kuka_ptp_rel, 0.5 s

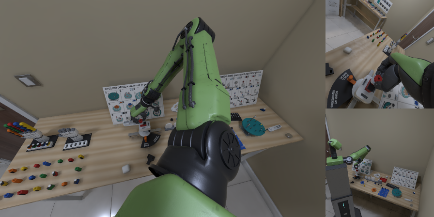R joints -50 118 115 2 78, 409 -310 193, 0 -5 -100, 67 74 -4, 17, tips 14 29 124, 24 61 125, 6 61 126, -10 40 60. Torso joints 806. Base. Head -58 50. Camera 90 -66 757, 34 -54 -77, -85 -53 0

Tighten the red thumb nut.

PTP_REL {A1 1.42, A2 -5.49, A3 1.42, A4 -4.71, A5 11.07}
GRIP(2.3)
SET_thumb({thumb_x -1.2, thumb_y -2.4, thumb_z 0.2})
SET_index({index_x 0.3, index_y 1.6, index_z 0.5})
SET_middle({middle_x 0.3, middle_y 1.0, middle_z 0.3})
SET_ring({ring_x 0.0, ring_y 1.1, ring_z -2.7})
